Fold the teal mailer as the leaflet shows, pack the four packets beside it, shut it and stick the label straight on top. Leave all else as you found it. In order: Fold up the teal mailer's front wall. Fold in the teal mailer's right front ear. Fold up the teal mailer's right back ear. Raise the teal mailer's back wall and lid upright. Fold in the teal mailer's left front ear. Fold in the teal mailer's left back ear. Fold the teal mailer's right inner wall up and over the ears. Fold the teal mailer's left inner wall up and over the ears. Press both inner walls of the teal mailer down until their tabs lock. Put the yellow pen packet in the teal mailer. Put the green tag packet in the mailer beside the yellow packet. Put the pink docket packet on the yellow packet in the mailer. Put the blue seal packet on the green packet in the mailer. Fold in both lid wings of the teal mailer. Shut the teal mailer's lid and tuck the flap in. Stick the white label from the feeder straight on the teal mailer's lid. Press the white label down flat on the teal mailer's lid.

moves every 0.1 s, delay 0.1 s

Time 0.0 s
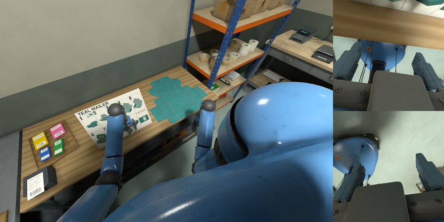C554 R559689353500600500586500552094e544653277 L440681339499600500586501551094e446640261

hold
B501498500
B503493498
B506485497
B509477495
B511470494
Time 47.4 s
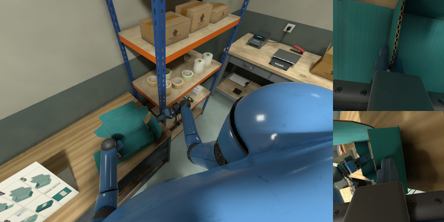C554 R485690366420558487552579534000e540650294 L418715321486596522584500554006e446651231

R493505495500501501540 L500503500
R491507493500501501540 L500505500
R491507493500501501540 L500506499
R490507493500501501540 L500508499
R489508493500501501528 L500509499
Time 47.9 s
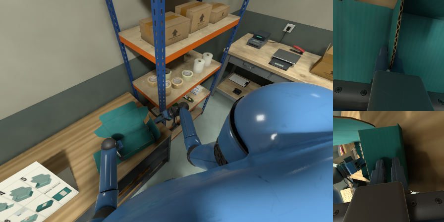C554 R481692364418557489551580533029e539650292 L417715322485596522584500554006e445651232

R488508492501501501500
R486508492501502501500
R481508490500502501500
R477508489501502501500
R476507490504503498500
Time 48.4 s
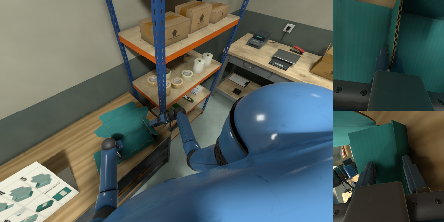C554 R473696359416554492549581532050e538652286 L417715322485596522584500554006e445651232

R478507491507504495500
R484507495510503489500
R490509499513502483500
R494510501515502481500
R494510502515503481500
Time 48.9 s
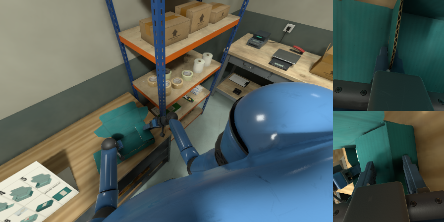C554 R465700355428569507565563543050e538653278 L417715323485596522584500554006e445651233

R495511502515502481500
R496511501515501481500
R497512501515501481500
R497513501514501481500
R498513501513501481500
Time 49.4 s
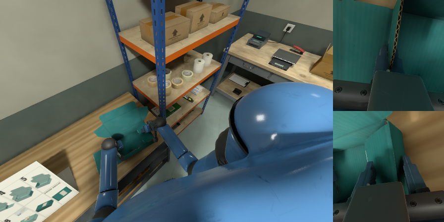C554 R463705355456584531581523553050e538653275 L418715323485596522584500554006e445651232

R499512502511500483500
R499508502506500490500
R499503502502500496500
hold
hold
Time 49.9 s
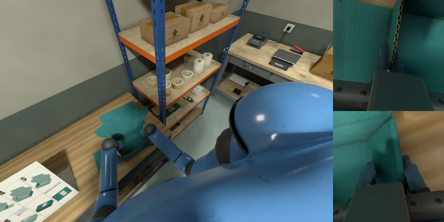C554 R463708355473586542584500554051e536653276 L418715322485596522584500554006e445651232

R503505503500500500490
R506509506500500500490
R509509507499500500460
R510506507500500499460
R507504506500500499460
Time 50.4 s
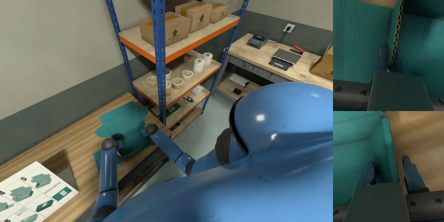C554 R466711357472586542584501555035e537653275 L418715322485596522584500554006e445651232

R504503504500500499471 L500509498
hold
hold
hold
hold
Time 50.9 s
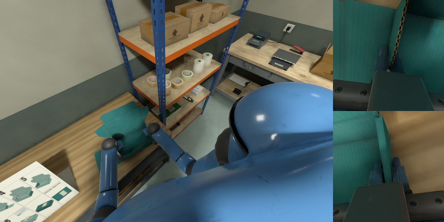C554 R467711358471586541583502555017e537653275 L417715322485596522584501554006e445651233

hold
hold
R500503501
R500501501
hold
hold
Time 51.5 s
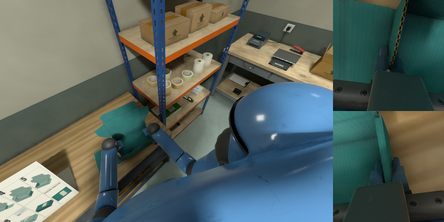C554 R467711358471586542584501555016e537653275 L417715322485596522584501554006e445651232

hold
R499500501
R500498501
hold
hold
hold
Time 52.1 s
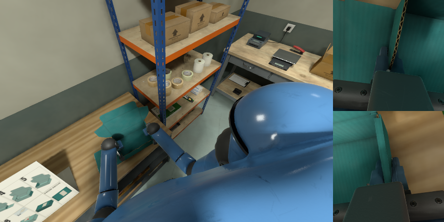C554 R467710358472586542584500555015e537653275 L418715322486596522584500554006e445651232

hold
R499500501
R498500502
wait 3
R499499502
hold
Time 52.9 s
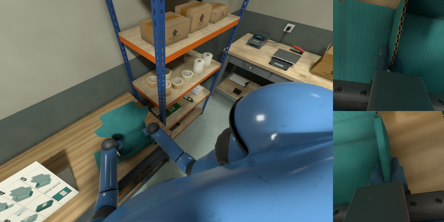C554 R467710358473587542584500555014e537653275 L417715322486596522584500554006e445651232

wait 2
R498500501500501500507
hold
R498506501
R498511501
R499513501
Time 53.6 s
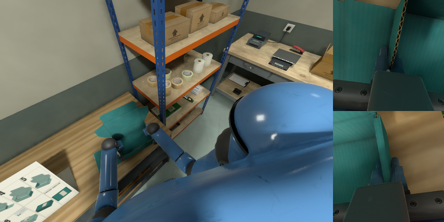C554 R467711358472586542584500555014e537653275 L417715322485596522584501554006e445651232

R499516500500500499507
R499517500
R498516500
R498517500
R498517500
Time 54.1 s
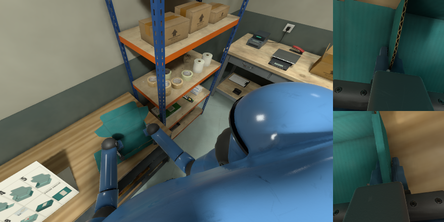C554 R467713359473587542584500555015e535653277 L417715323485596522584501554006e444651234

R498517500
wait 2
R498516500501501501490 L500507499499500499523
L500506498
L500504498
L500502499
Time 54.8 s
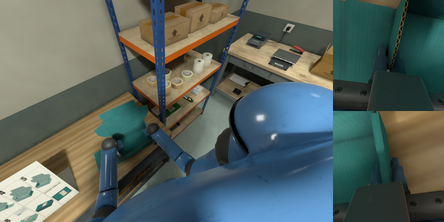C554 R467714359473587541584500555014e536653277 L417715322485596522584501554025e444651233

R497514500 L501501502
R498511501 L499497502
R498509501 L498482497
R498507501 L499468491501500499500
R498504501 L500458489503500495500
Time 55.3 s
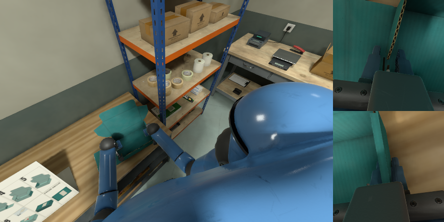C554 R467713358473587540584500555013e536653276 L418707319486596522584500554029e446652229

R499502501 L500456490505500492500
L500471494504500494500
L500490498
hold
hold
